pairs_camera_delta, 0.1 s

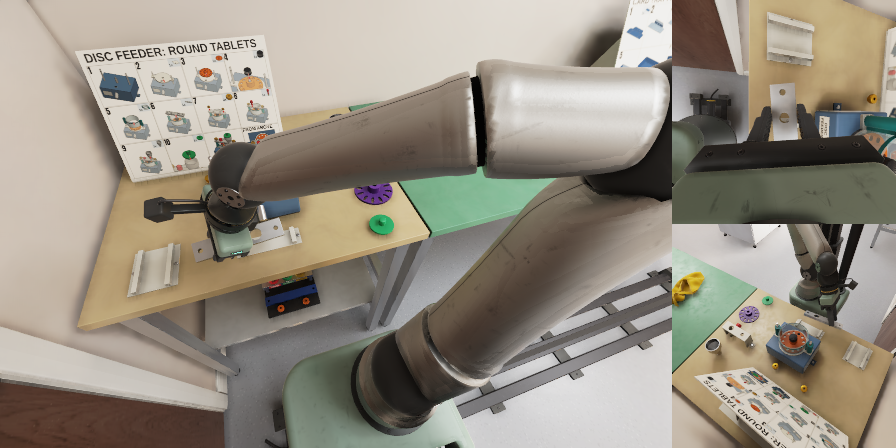R -220 37 479, -49 42 76, -37 -89 26, 36. Base. Camera 486, 0 -62 -79

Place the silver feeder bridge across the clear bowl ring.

position x=+0 y=-36 z=-9 rotation rx=-2.3 ry=+1.2 rz=+0.0 grip=-36 | base forward=+0 left=+0 turn_left=+0.0
